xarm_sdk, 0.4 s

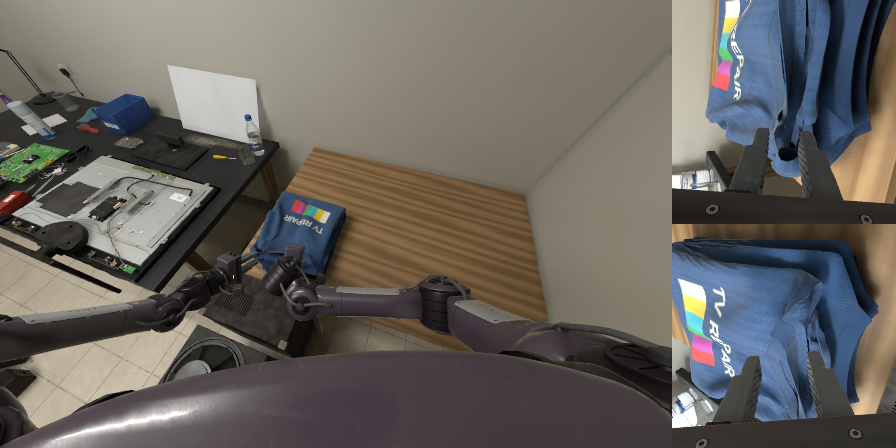R 467 86 154, 62 -7 -78, -75 25 -62, 36. L 497 239 123, 71 -49 -51, -50 17 -85, 23. Base. Head -5 54. Camera 128 -4 801, 58 -5 -81, -9 -100 0
right.set_servo_cartesian([466.7, 86.1, 154.1, -141.7, 6.2, -104.0])
right.set_gripper_position(281)
left.set_servo_cartesian([496.9, 239.2, 123.2, -121.2, -6.9, -120.5])
left.set_gripper_position(181)
base.move(0.0, 0.0, 0.0)
head.move(-5.1, 54.0)

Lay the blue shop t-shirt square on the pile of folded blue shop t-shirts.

right.set_servo_cartesian([489.8, 78.0, 148.3, -154.2, 7.3, -105.3])
left.set_servo_cartesian([507.6, 233.8, 119.2, -121.2, -6.9, -120.5])
